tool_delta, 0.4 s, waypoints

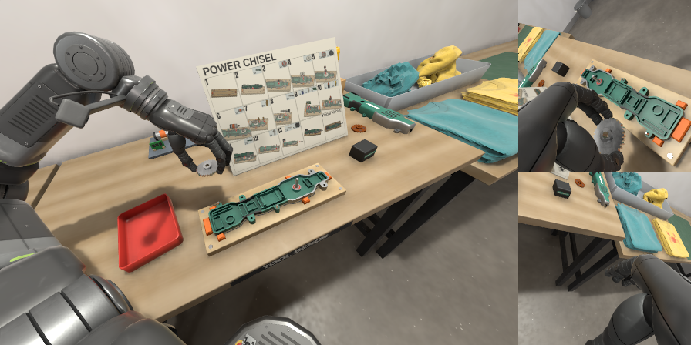R 409 174 -34, 0 100 0, 23 0 97, 96, tips 15 -12 123, 21 106 124, 4 106 125, -13 107 122, -28 104 102. L -134 246 271, -1 100 0, -100 -1 4, 42, tips 16 -18 124, 24 -74 125, 6 -76 125, -10 -43 56, -22 -41 51. Base. Head 29 35. Camera 378, -7 71 70, 100 10 0

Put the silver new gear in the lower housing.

R499501501500500500500 L492347531501500546485t499487498i499506499m501507498r500501500l501500500 B500500500
